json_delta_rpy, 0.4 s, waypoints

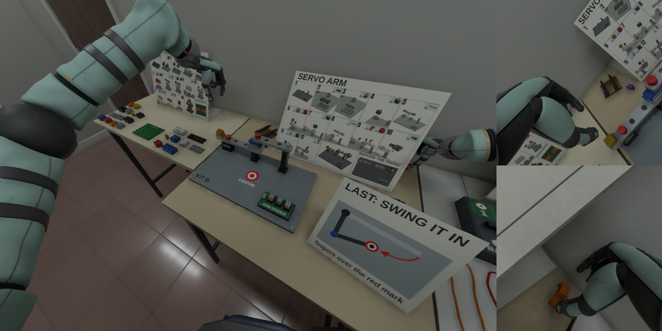R 708 -472 845, 16 4 -99, 97 -18 15, 32, tips 13 8 105, 13 70 105, 5 36 62. L 688 191 1056, 3 0 -100, -88 48 -3, 18, tips 13 -18 104, 13 -61 105, 5 -37 62. Base. Head 9 32. Camera 211 13 1266, 68 13 -72, 15 -99 -4

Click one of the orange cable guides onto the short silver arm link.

{"right": {"position": {"x": -1.3, "y": 0.2, "z": -22.0}, "thumb": {"thumb_x": 0.1, "thumb_y": -0.3, "thumb_z": 0.0}, "index": {"index_x": -0.2, "index_y": -0.3, "index_z": -0.1}, "middle": {"middle_x": 0.0, "middle_y": 0.0, "middle_z": 0.6}}, "left": {"position": {"x": -0.1, "y": -0.1, "z": 0.0}, "rotation": {"roll": 0.1, "pitch": -0.6, "yaw": 0.5}, "grip": 0.21, "thumb": {"thumb_x": 0.2, "thumb_y": -0.5, "thumb_z": 0.0}, "index": {"index_x": 0.0, "index_y": 0.9, "index_z": 0.0}, "middle": {"middle_x": 0.0, "middle_y": 0.0, "middle_z": -0.6}}, "base": {"forward": -0.1, "left": -0.1, "turn_left": 0.0}, "head": {"pan": -0.1, "tilt": 0.0}}
